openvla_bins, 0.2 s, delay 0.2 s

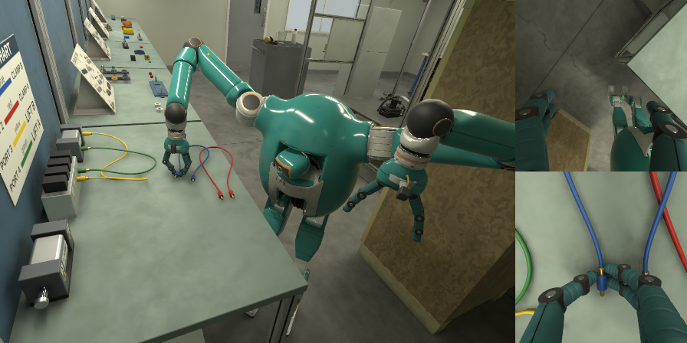R -308 -1 1082, -13 84 53, 99 14 2, 9, tips 0 -13 145, 12 12 146, -12 14 146. L 275 105 622, -12 84 53, -89 -33 31, 126, tips 0 75 145, 12 -74 147, -12 -74 147. Base. Camera 629, 12 -84 -53

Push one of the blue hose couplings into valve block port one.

128 125 125 128 128 128 0 128 128 128 128 128 128 128 128 128 128 128 128 128 128 128 255 128 128 128 128 128 128 128 128 128 128 128 128
